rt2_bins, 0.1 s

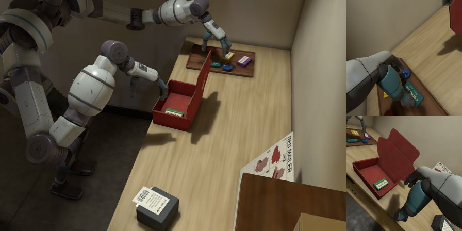R 618 -201 1030, 1 0 -100, 97 25 1, 101, tips 22 -2 154, 30 118 155, 6 119 155. L 825 389 917, -1 0 -100, -98 22 1, 100, tips 22 2 154, 30 -118 155, 6 -118 155. Base. Camera 969 -1324 1979, -15 72 -67, 97 23 2

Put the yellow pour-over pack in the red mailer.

0 128 128 128 128 128 128 39 128 128 128 128 128 128 128 128 128 139 148 126 128 128 126 40 128 128 128 128 128 128 128 128 128 128 128 128
